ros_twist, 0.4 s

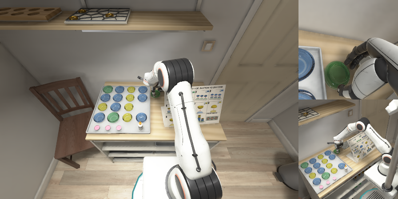R 750 85 41, 1 0 -100, 79 -61 0, 60, tips 21 27 177, 33 109 178, 9 107 178, -14 57 94, -30 56 84. Base. Head 0 50. Camera 19 157 828, 64 0 -77, 0 -100 0

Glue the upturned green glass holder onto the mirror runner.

twist: {linear: {x: 0.013, y: 0.012, z: 0.010}, angular: {x: -0.01, y: 0.01, z: 0.43}}
gripper: {position: 0.105}
thumb: {thumb_x: 0.000, thumb_y: -0.040, thumb_z: 0.000}
index: {index_x: 0.000, index_y: 0.043, index_z: 0.000}
middle: {middle_x: 0.000, middle_y: 0.046, middle_z: 0.000}
ring: {ring_x: 0.000, ring_y: 0.000, ring_z: 0.000}
little: {little_x: 0.000, little_y: 0.000, little_z: 0.000}
cmd_vel: {linear: {x: 0.000, y: 0.000}, angular: {z: 0.000}}
head: {pan: 0.00, tilt: 0.00}
